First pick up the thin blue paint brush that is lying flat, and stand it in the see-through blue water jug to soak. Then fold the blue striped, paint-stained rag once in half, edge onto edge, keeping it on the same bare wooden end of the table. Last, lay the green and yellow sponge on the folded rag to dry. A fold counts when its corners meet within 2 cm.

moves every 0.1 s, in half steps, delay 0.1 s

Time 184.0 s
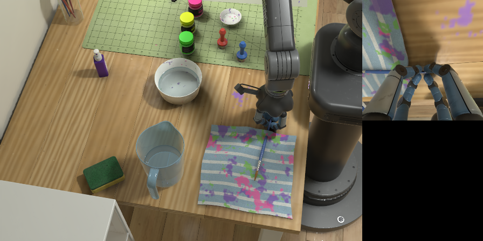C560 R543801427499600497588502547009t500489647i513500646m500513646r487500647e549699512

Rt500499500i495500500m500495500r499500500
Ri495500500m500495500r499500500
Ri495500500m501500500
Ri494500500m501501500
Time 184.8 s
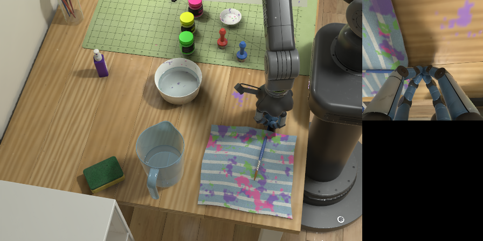C560 R543802428499600497588502547002t500491646i507500646m500509646r490500646e549699512

Rt500506497i492500495m500491495r508500496
Rm500490495
hold
hold
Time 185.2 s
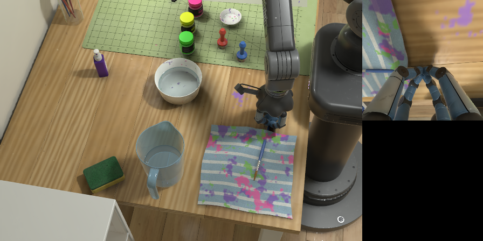C560 R543802428499600497588502547001t500491646i508500646m500508646r490500645e549699512

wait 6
R500502502
R499502512500494500500
R496502522500488500500
R496502534500484500500
R495502538500482500500
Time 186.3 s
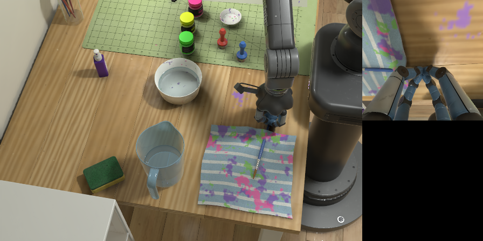C560 R543802430499600497586502552001t500491646i507500646m500508646r490499645e551699514

R495502540500482500500
R495502540500480500500
R495502540500480500500e533510538
R495502538500482500500
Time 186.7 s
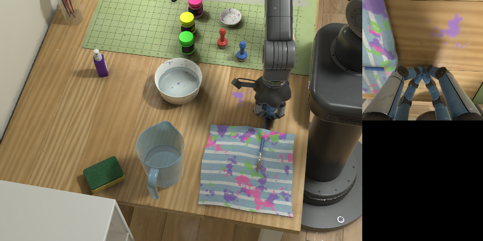C560 R542802436499600496580503560001t500491646i507500646m499508646r490499645e556700520

R496502528500486500500
hold
hold
hold
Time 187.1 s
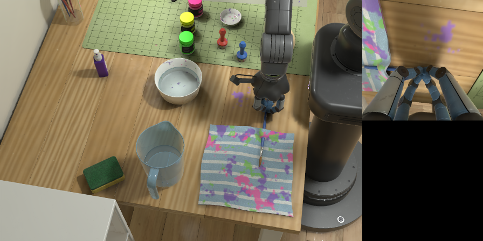C560 R541802439499600496576503565001t500491646i507500646m499508646r490499645e559701523

hold
hold
hold
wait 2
R499502518500498498500
